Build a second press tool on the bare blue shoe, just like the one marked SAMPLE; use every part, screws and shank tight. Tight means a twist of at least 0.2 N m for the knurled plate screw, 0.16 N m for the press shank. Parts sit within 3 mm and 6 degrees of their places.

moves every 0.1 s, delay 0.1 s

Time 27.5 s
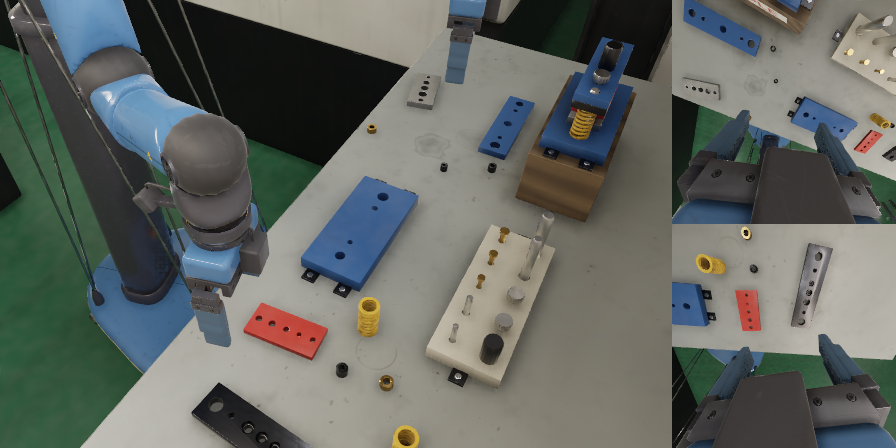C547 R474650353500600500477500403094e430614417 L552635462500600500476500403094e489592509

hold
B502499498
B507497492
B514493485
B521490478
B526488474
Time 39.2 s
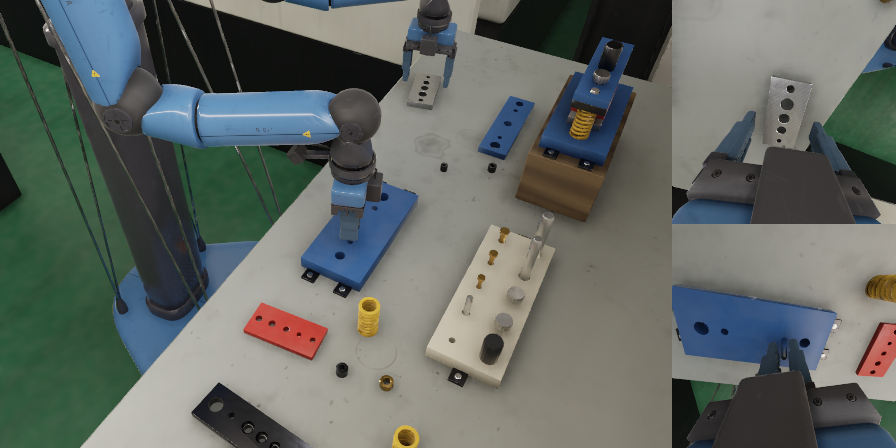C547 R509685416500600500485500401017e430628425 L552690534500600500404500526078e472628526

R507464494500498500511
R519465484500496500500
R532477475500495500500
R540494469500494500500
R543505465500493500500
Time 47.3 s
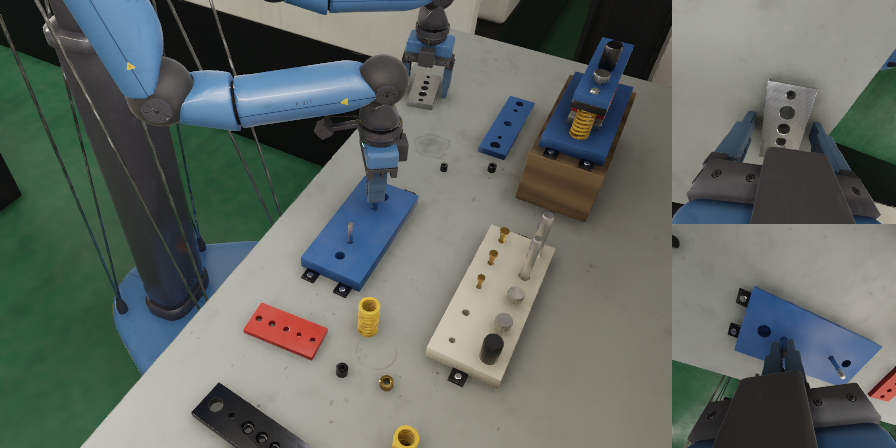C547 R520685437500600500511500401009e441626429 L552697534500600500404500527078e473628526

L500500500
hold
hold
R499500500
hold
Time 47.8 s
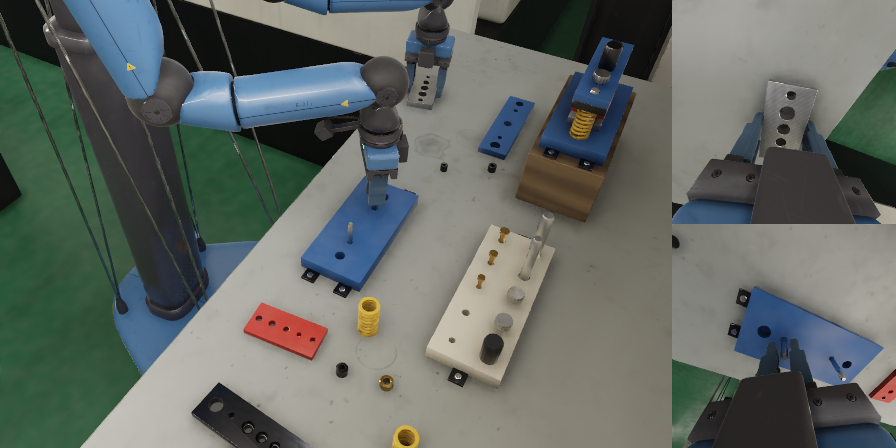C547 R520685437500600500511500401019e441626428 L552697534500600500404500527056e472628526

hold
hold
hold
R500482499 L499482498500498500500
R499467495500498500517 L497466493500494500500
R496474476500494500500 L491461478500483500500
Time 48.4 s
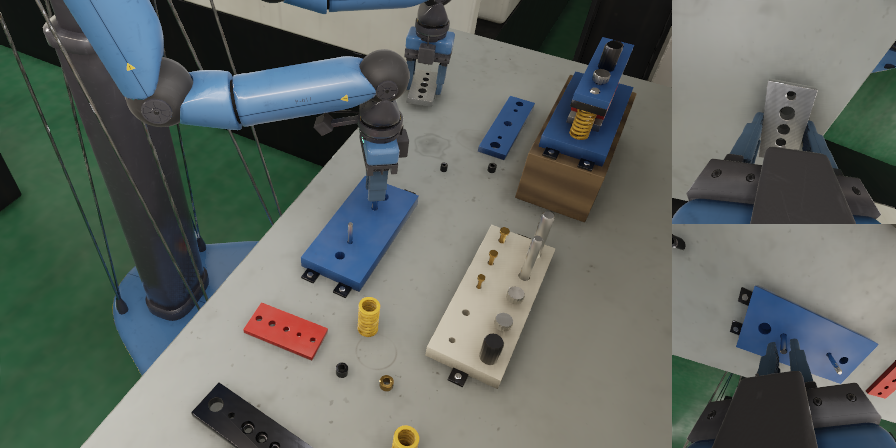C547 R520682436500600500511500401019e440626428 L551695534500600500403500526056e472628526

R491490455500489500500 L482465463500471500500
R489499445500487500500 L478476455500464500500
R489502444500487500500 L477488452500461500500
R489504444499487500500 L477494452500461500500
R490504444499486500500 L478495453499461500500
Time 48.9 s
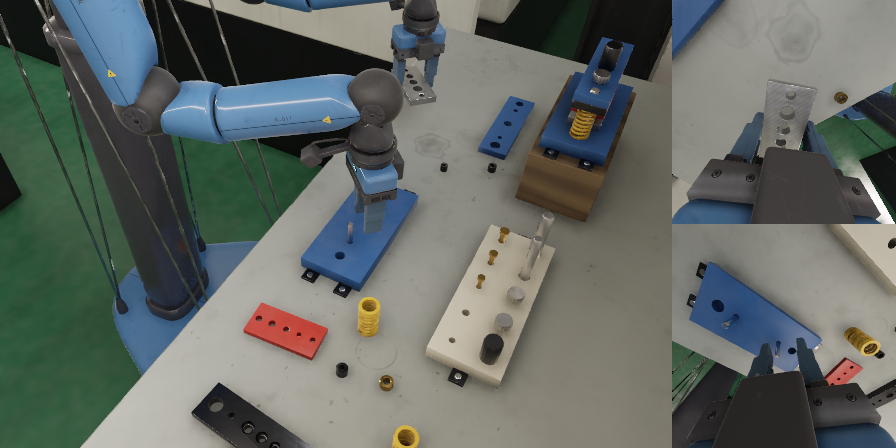C547 R516676414500600501530501404036e437626424 L542681515500600501404500473056e463628525

R490504445499486500500 L478496454499461500500
R490503444499487500500 L477496453499460500500
R489503444499487500500 L476495452499460500500
R489504444499486500500 L477494452499461500500
R490507444499487500500 L477494452499461500500
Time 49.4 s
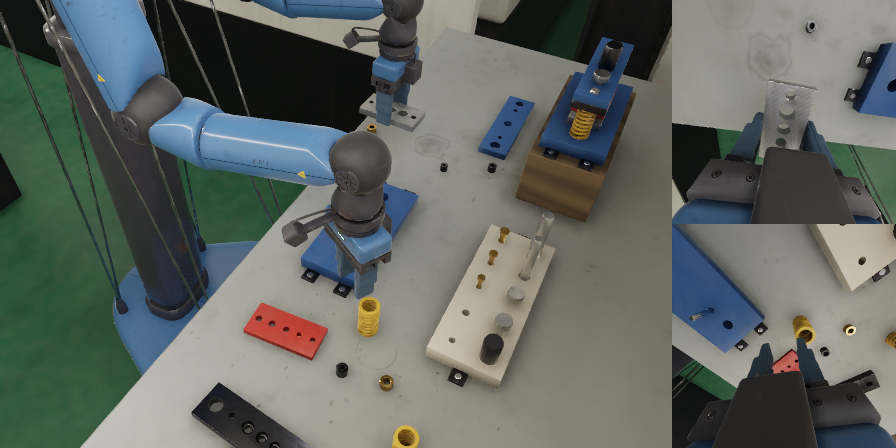C547 R510678381500600501555501416036e439626418 L528679487500600501454501411056e460628527

R490511447499488500500 L477495452499461500500
R492518459499490500500 L478495452499461500500
R495523472499493500500 L478495452499461500500
R497521485499496500500 L477495452499461500500
R499514495 L477495452499461500500
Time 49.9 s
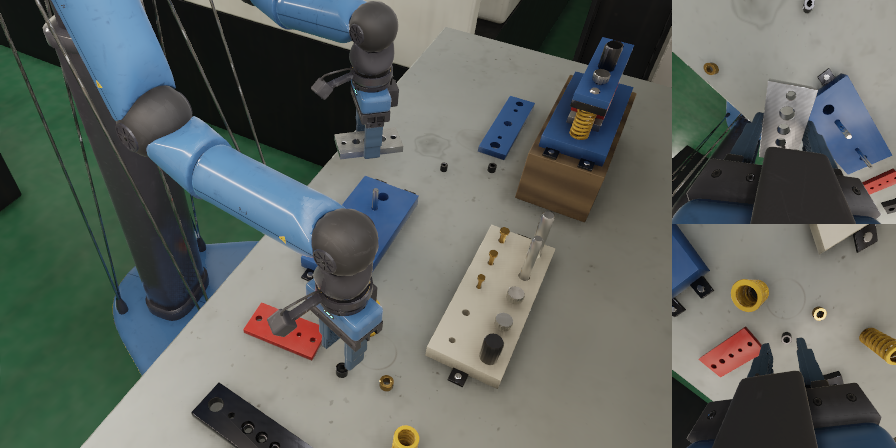C547 R506687359500600501569501428036e443623409 L516678461500600501526500404056e465628523

R499507500 L477494453499461500500
L478494455499463500500
L481494461499468500500
L486495469500475501500
L490496479500483501500
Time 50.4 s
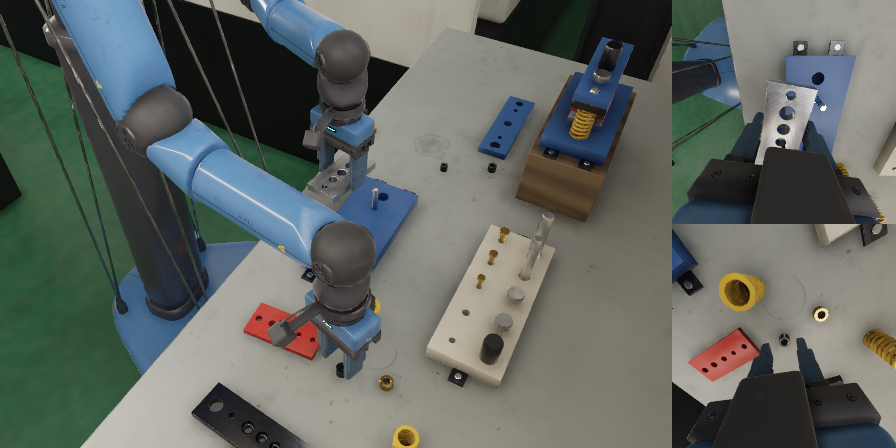C547 R506690358500600500570500428036e444623408 L505676438500600500580500440056e471627511

L494497487499490500500
L497497494499495499500
hold
hold
hold
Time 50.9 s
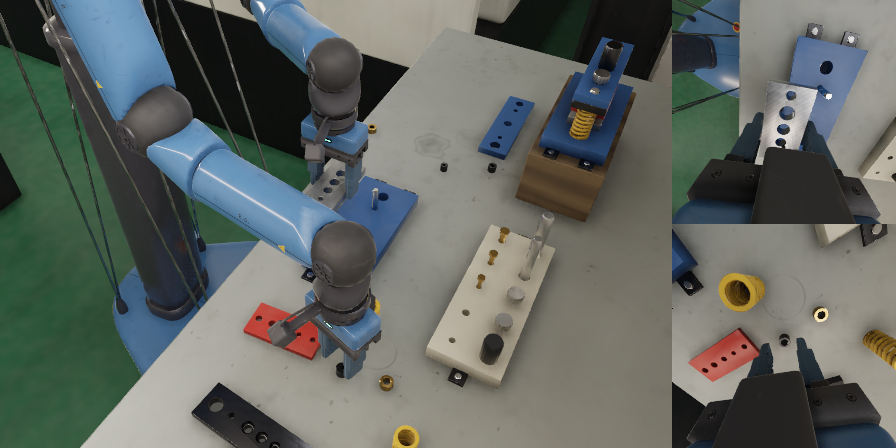C547 R506690359500600500570500428036e444623408 L503676433500600500588500452056e471626506

R500500500
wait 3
L508499496
L517500490
L523500487
L524500486
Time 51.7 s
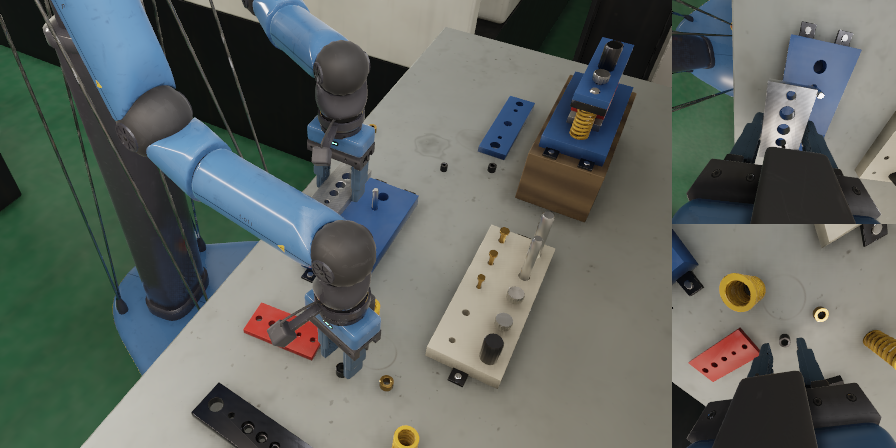C547 R506690359500600500570500428036e444623408 L506676431500600500588500452056e473625503

L519499489
L511498494
L504501498
L500503500
L499505501
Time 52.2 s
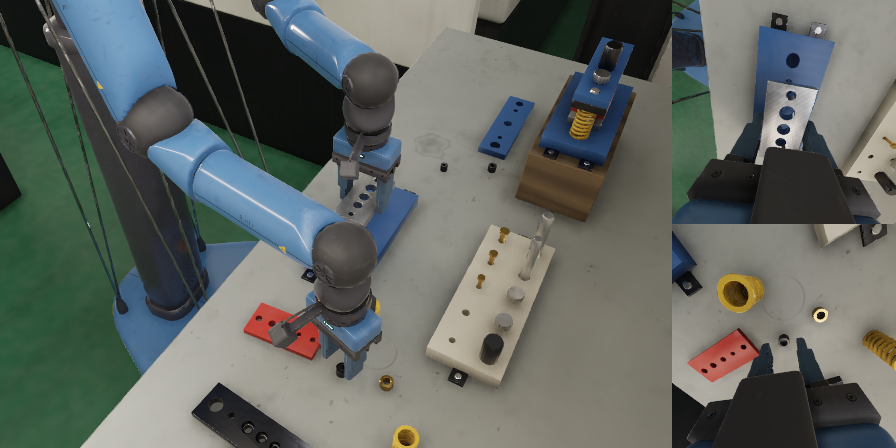C547 R506690358500600500570500428036e444623408 L515678426500600500588500452056e478622497

L500506500
L500509500
L500511500
L499515501
L499517500
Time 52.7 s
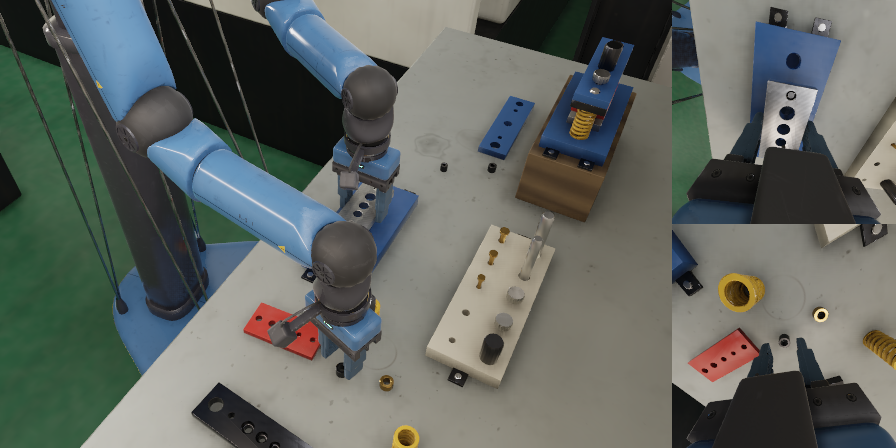C547 R506690358500600500570500428036e444623408 L515683426500600500588500452056e478622497

L499515500
L500511500
L500505500
hold
hold
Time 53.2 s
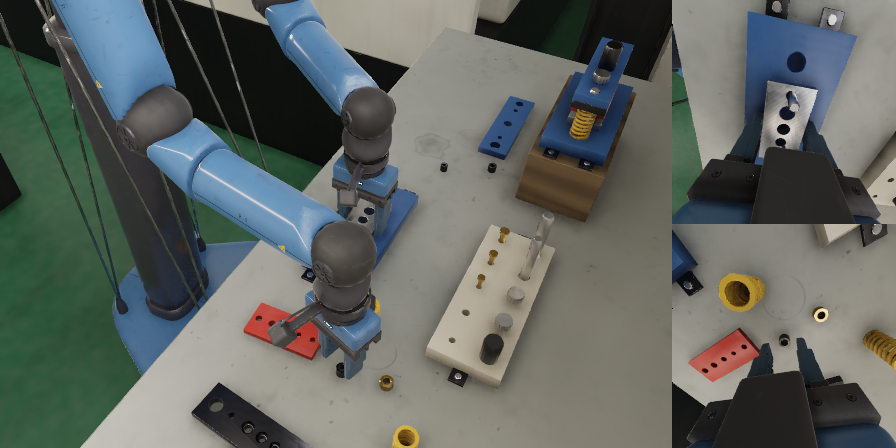C547 R506690359500600500570500428036e444623408 L515691426500600500588500452056e478622497

hold
R500507500
R500514500
R500512500
R500507500
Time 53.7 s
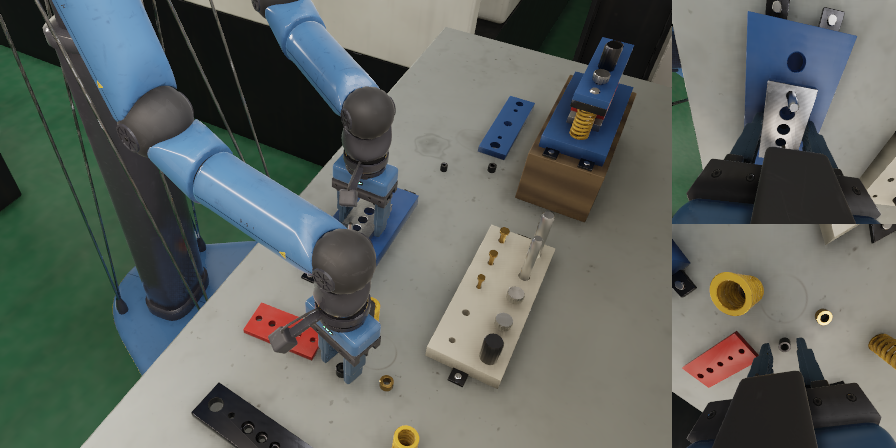C547 R506694359500600500570500428036e444623408 L515691426500600500588500452056e478622497

R500503500
hold
hold
R500500500500500500473 L500501501500500500514
L500501501500500500512
hold
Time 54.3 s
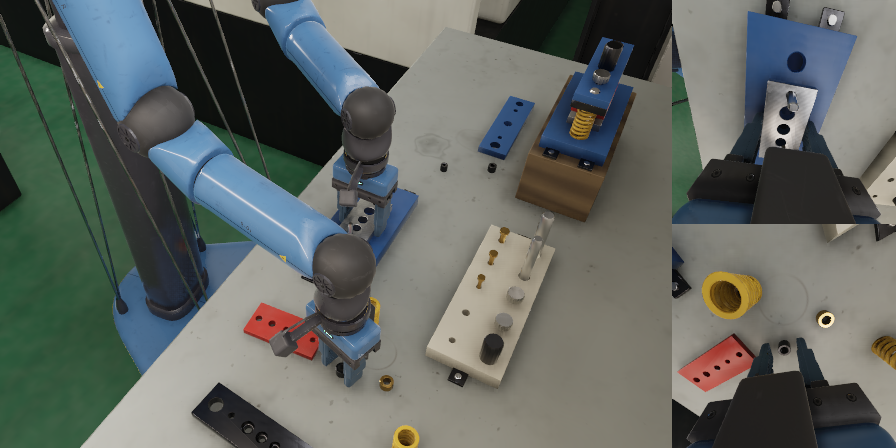C547 R506695358500600500570500428036e444623407 L515691426500600500588500452056e478622497

hold
hold
hold
hold
hold
R500483502 L500482500
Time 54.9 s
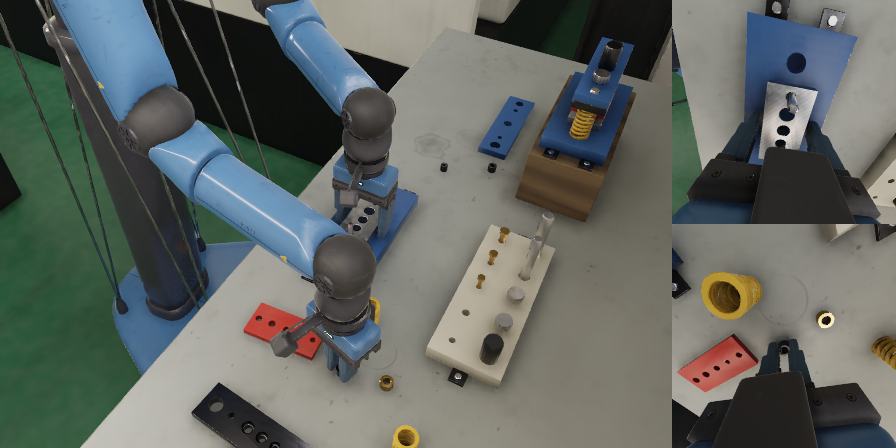C547 R506695358500600500570500428016e444623407 L515691426500600500588500452068e478622497

R501467505 L502466501500500500466
R502461516500499501500 L513462509
R504462529500498501500 L526467519
R506470541500498500500 L537481526
R507481548501498500500 L543496529
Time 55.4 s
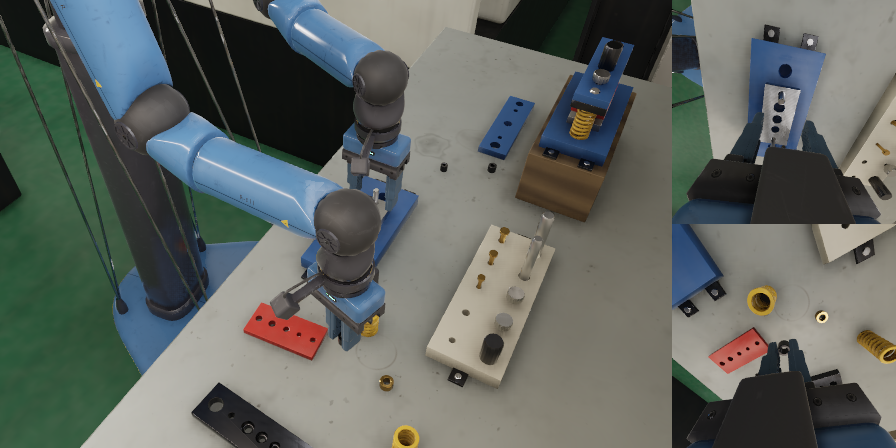C547 R507680365500600500571499429016e442624411 L521677430500600500588500452048e479623499

R508490551501497501500 L545506530
R509495553501497501500 L546510530
R508498553501497500500 L545512530
R508499553 L544512530500500500500
R508499554501498500500 L544511530
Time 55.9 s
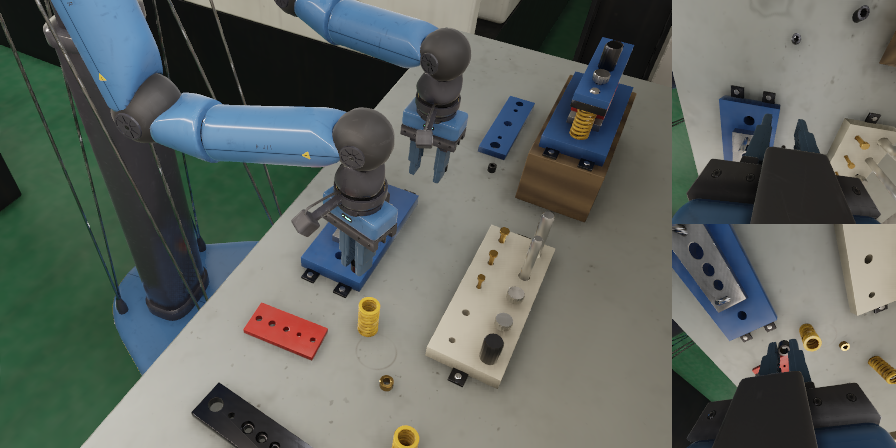C547 R512674392500600500574500433016e437626420 L545679446500600500588500452034e488622502

R508500554501497500500 L544511530
R508500553501497500500 L544511530
R508500551500497500500 L543511529
R507501545 L538510526
R506503536501498500500 L531508521
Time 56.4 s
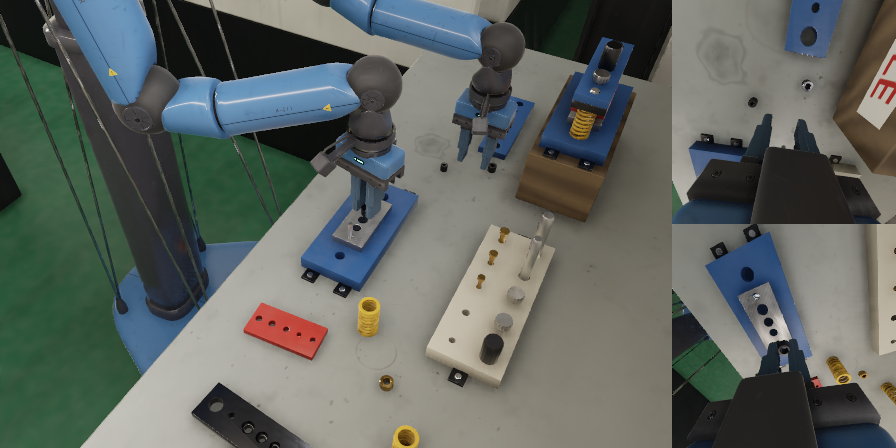C547 R516674421500600499577500436016e437627425 L569686463499600500588501452034e501617503

R503506522 L519507513
R501508510 L509507506
R499506503 L503504502
hold
hold
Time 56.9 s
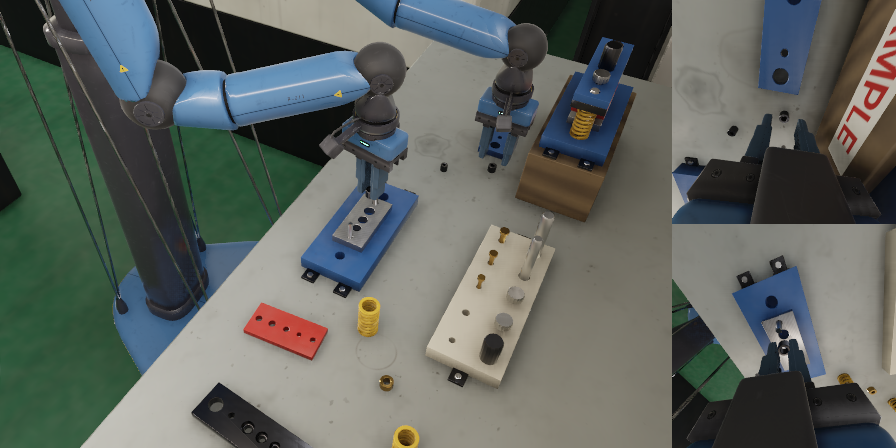C547 R518677431500600500578500438016e438626427 L579690470499600500588501452034e509613503

hold
hold
hold
L500500500
hold
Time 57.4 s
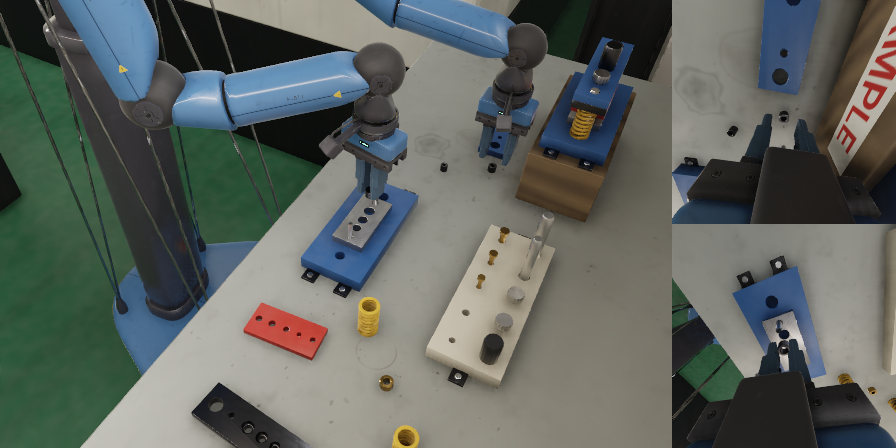C547 R518677431500600500578500438016e438626427 L579690470500600500588500452034e509613503

hold
R500513500502500498500
R500525500504500497500
R500521500505500496500
R500511500504500496500
R499506500
